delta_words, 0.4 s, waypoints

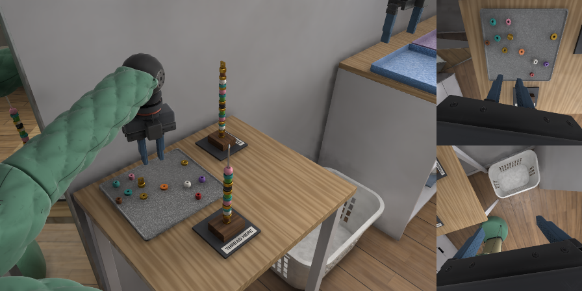R 481 349 972, 0 100 0, 80 0 60, 110. L -149 549 691, 0 100 -1, 89 0 46, 28. Base. Camera 712, 1 60 80, 100 -1 0

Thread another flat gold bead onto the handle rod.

R right 0 L left 42 down 112 away 22 ccw 1 B500500500
